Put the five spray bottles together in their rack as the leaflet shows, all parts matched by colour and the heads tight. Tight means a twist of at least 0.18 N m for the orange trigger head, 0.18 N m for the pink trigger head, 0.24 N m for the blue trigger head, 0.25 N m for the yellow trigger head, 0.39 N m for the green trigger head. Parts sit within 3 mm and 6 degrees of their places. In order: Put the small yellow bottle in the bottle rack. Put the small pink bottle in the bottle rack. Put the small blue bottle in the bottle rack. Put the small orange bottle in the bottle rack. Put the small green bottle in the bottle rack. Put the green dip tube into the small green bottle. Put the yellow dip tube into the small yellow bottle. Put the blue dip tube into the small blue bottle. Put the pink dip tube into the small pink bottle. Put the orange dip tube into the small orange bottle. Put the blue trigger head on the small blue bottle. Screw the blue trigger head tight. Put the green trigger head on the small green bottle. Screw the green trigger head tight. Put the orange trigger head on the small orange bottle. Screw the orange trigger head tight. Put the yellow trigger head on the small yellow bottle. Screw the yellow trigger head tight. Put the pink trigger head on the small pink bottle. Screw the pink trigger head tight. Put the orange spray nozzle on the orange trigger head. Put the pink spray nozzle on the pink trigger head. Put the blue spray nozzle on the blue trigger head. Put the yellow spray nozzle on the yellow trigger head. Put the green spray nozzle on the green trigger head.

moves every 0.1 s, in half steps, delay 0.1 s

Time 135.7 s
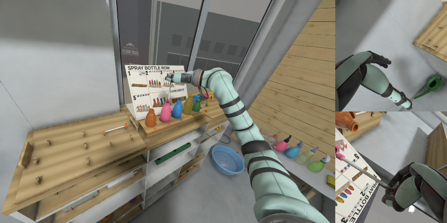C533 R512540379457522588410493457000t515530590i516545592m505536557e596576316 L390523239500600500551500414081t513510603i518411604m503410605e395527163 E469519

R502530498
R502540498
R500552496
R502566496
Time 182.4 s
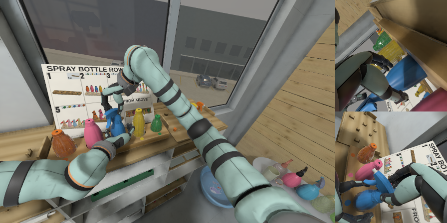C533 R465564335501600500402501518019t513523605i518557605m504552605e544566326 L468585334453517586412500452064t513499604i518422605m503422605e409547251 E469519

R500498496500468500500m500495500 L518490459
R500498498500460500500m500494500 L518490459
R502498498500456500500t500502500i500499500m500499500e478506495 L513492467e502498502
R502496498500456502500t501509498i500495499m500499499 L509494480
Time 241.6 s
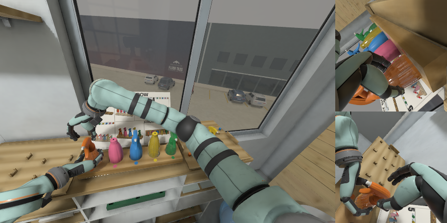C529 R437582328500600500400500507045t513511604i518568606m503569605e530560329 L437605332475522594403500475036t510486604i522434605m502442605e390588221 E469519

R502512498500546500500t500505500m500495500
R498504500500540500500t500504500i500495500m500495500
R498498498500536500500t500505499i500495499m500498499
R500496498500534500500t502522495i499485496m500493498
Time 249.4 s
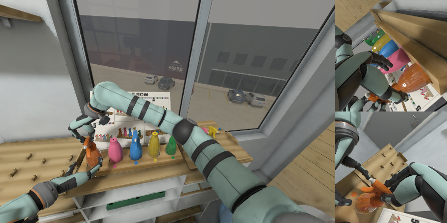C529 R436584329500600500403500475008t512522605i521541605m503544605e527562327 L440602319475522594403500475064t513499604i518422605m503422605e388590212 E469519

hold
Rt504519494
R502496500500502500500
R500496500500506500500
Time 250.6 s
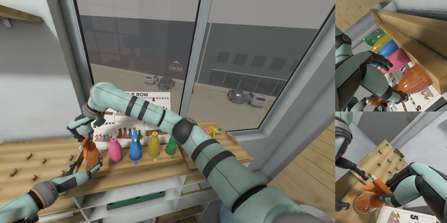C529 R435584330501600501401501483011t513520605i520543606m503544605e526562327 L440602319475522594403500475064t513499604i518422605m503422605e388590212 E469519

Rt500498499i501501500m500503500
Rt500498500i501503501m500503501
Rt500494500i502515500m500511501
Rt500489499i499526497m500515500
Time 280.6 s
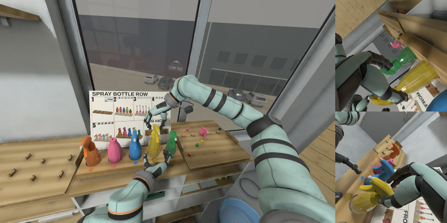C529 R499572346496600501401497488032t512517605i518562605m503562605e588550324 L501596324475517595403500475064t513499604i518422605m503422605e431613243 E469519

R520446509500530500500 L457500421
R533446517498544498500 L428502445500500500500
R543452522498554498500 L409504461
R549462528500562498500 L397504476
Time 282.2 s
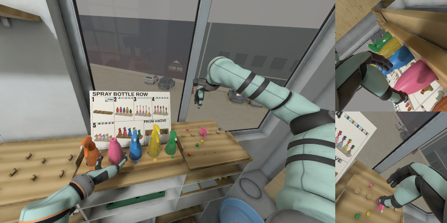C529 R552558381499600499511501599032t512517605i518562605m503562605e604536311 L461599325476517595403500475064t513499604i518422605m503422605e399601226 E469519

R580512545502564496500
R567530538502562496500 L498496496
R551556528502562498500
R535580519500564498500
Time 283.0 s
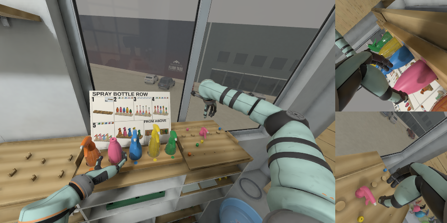C529 R573588394499600499589501546032t512517605i518562605m503562605e594545320 L461599325476518595403500475064t513499604i518422605m503422605e399601225 E469519

R514562505502542498500
R508540502502528500500
R504518498500514500500
hold
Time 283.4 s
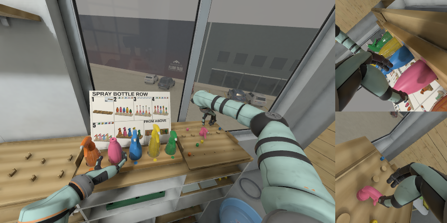C529 R575598396499600499597501524032t512517605i518562605m503562605e589548324 L461599324476517595403500475064t513499604i518422605m503422605e399601225 E469519

hold
hold
R498496498
hold
R498502498 L498498506
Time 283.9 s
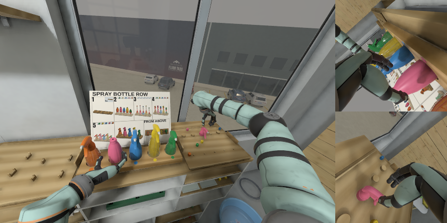C529 R575598396500600499597501524032t512517605i518562605m503562605e589549324 L461599324476517595403500475064t513499604i518422605m503422605e399601225 E469519

R498512498502498500500 L497502520
R498526498 L495504532
R498536498 L492506542
R496534498t500502500i500498500m500498500 L492506542t500498500i500502500m500502500
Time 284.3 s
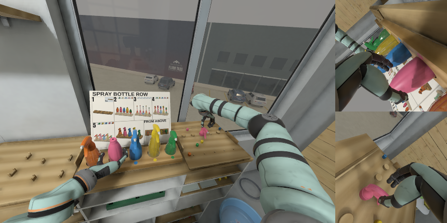C529 R575605396500600500597500525032t512517605i518562605m503562605e589551325 L459600332476517595403500475064t513499604i518422605m503422605e400600230 E469519

R498522498 L493502530
R500510496t500506500i500496500m500494500 L495498516t500493500i500505500m500505500
R500502494502498500500t500506500i500496500 Lt500493500i500505500m500505500
R498496496t500506500i500496500m500494500 Lt500494500i500505500m500505500
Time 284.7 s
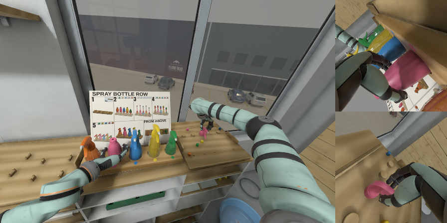C529 R575609396500600500597500525023t513522605i518558605m503557606e589553324 L458601337476517595403500475054t513493604i518427605m503427605e401598232 E469519

Rt500505500i500496500m500494500 Lt500494500i500505500m500505500
Rt500505500i500496500m500494500 Lt500494500i500505500m500505500
Rt500506500i500496500m500494500 Lt500500501i500501500m500505500
Rt500506500i500495500m500494500 L500498498m500505500
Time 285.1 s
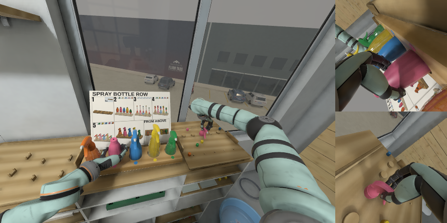C529 R574609396500600500597500526013t513527605i518554605m503551606e589553325 L458601337476517595403500475047t512490604i518430605m503432605e401598232 E469519

R500496496t500501499i500495500m500499499 Lm500505500
Rt500505499i500499500m501497499 Lt501500500m500505500
Rt501512496i499496498m501496498 Lt500498500i500502500m500501500
Rt501518494i499493497m501494498 Lt501491499i500506500m500501499
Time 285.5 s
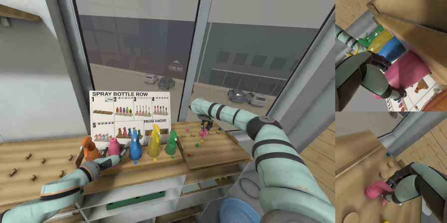C529 R574609396500600501597500526009t513528605i518552605m504549606e589553325 L458601337476517595403500475047t512493605i517430605m503436606e401598232 E469519

Rt501519493i499490496m500493497 Lt501484498i500509499m500503498
R500490498 Lt501483498i500510499m500505499
R500482498t501517494 Lt501483498i500512499m500507499
R500468496 Lm500508499
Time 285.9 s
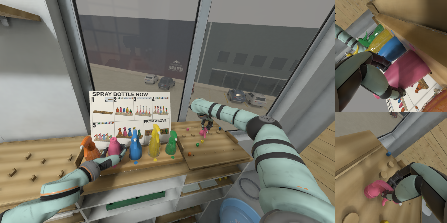C529 R574607396500600501597500526008t513530605i517551605m503549606e589552325 L458601337476517595403500475043t512490605i517432605m503436605e401598232 E469519

R500450492
R500432488500498500500 Lm501506499
R496416486500494498500
R489406484500486498500
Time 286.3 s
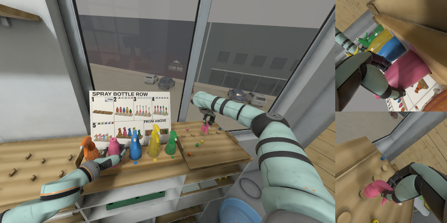C529 R574593395500600501596500528008t513530605i517551605m503549606e591546323 L458601337476517595403500475043t512490605i518433605m504437605e401598232 E469519

R479402481498472500500
R473398481498462500500
R467398483500456500500
R463398483500452500500
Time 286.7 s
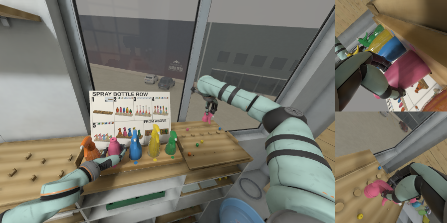C529 R569572391500600501585500553008t513530605i517551605m503549606e595539319 L458601337476517595403500475043t512490605i518433605m504437605e401598233 E469519

R461398483500450500500
R457408480500450500500
R445426476500450500500
R431448470500452500500
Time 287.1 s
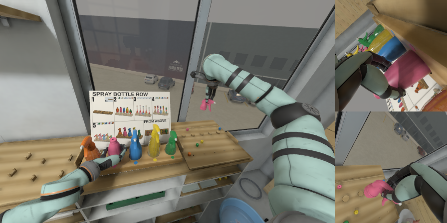C529 R559552387500600501558499581008t513530605i517551605m503549606e595535317 L458601337476517595403500475043t512490605i518433605m504437605e401598233 E469519

R415472465498452500500
R405488461498450502500
R400496460500450502500
R398498458500450502500
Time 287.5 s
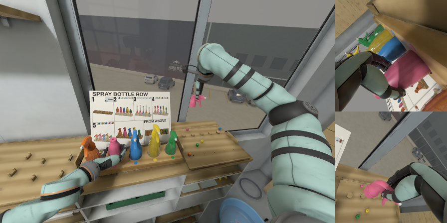C529 R539549378500600501524499597008t513530605i517551605m503549606e593534319 L458601337476517595403500475043t512490605i518433605m504437605e401598233 E469519

R398498458498450502500 Lt502482497
R398498458498450500500
R398498458500448500500
R398498458500444502500
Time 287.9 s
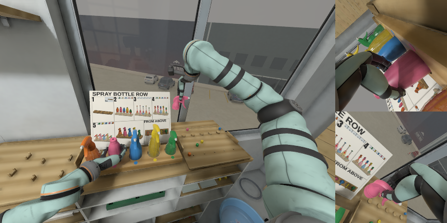C529 R517549368501600501484499599008t513530605i517551605m503549606e586535323 L458601337476517595403500475043t512490604i518433606m504437605e401598233 E469519

R398498458498440502500
R398500460498438502500
R398500460498438502500
R398500460498438502500
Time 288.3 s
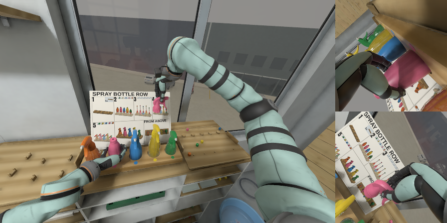C529 R495549359501600500441500581008t513530605i517551605m503549606e574539328 L458601337476517595403500475043t512490604i518433606m504437606e401598233 E469519

R398498458498438502500
R400504460498436502500
R405516461498436502500t500516494i500491497m501492496
R413536465500438502500
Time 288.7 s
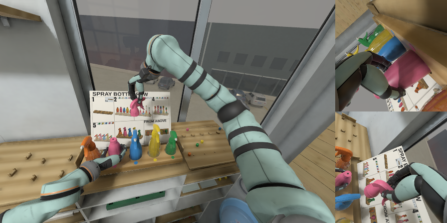C529 R474550349501600500410501543008t513530605i517551605m503549606e558544331 L458601337476517595403500475043t512490604i518432606m504437606e402598233 E469519

R423556467500438502500
R435564472498442502500
R447566478498452502500
R463556483500466502500
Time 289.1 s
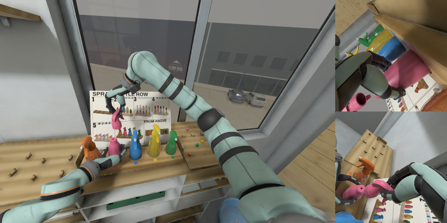C529 R459564343500600499400500501008t513530605i517551605m504549606e545556332 L458601337476517595403500475043t512490604i518432606m504437606e402598233 E469519

R482536489502480500500
R494518492500492500500
R498504496
R500498498
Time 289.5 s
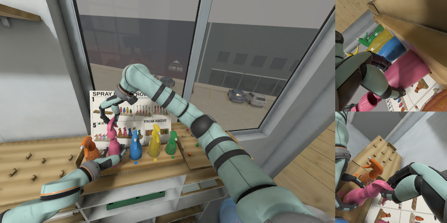C529 R457570341500600499400500492008t513530605i517551605m504549606e543559332 L458601337476517595403500475043t512490604i518432606m504437606e402598233 E469519

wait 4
R502496498
hold
hold
R502502498502498502500
R504506496
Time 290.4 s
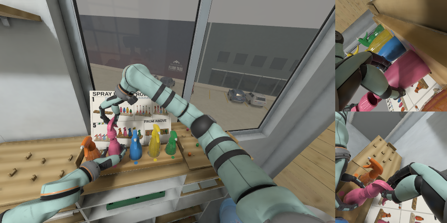C529 R457570342499600500400499492008t513530605i517551605m504549606e543560332 L458601337476517595403500475043t512490604i518432606m504437606e402598233 E469519

R506512494502500502500
R506518492504500502500
R506518492
R504516496
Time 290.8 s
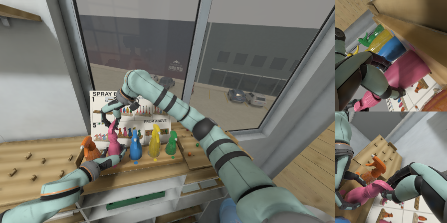C529 R458574341498600502400498491008t513530605i517551605m504549606e545563332 L458601337476517595403500475043t512490604i518432606m504437606e402598233 E469519

R500512498
R500506496500504500500 Lt503483498i500511498m500507498
R504502496500526500500
R506502498500550500500e516498501
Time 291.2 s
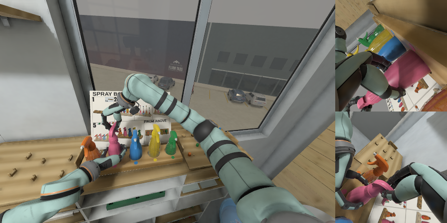C529 R458576340498600502400498500008t513530605i517551605m504549606e547564332 L458601337476517595403500475043t513490604i518432605m504437605e402598233 E469519

R508500498500560500500
R506502496500562500500
R506502496502560500500
R506500496502556500500
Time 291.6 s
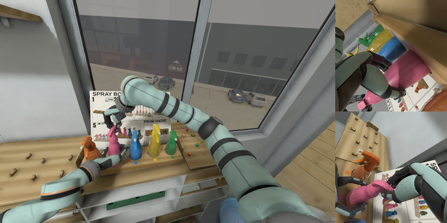C529 R459576340499600503410498544008t512530605i517551605m504550606e550560333 L458601337476517595403500475043t513490605i518433605m504437605e402598233 E469519

R504500498500536500500
hold
hold
hold
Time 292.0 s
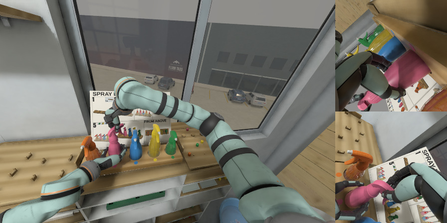C529 R459576340499600503418498557008t512530605i517551605m504550606e549557333 L458601337476517595403500475043t513490605i518433605m504437605e402598233 E469519

R500498498
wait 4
R500498498t502516494
hold
hold
Rt501512496i500494498m500494497 Lt502478496i500513498m500508497
Rt500503499i500498499m500498499 Lt502475495i500515497m500509497
Rt500499500i500501500m500501500 Lt503474495i500516497
Rt500499500i500502500m500501500
Rt500499500i500502500m500502500
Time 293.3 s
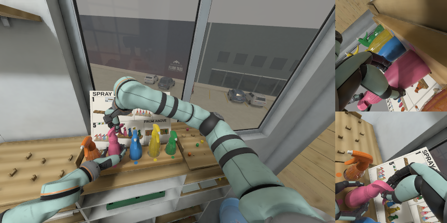C529 R459576340499600503418498558012t513528605i518553605m504551606e549557333 L458601337476517595403500475042t512490605i518433605m503438605e402598233 E469519

Rt500498500i500502500m500503500
Rt500493500i500506500m500507500
Rt500488499i500511500m500510499
Rt500491499i500508500
Rt500495500i500503501m500505500
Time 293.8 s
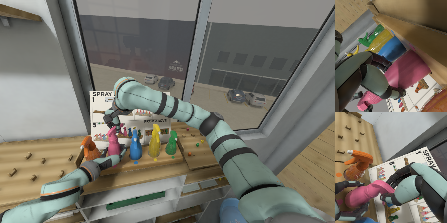C529 R459576340499600503418498558028t512519605i518561605m504559605e549557332 L458601337476517595403500475042t512490605i518433605m503438605e402598233 E469519

hold
Ri500499500
R502492498
R502480498
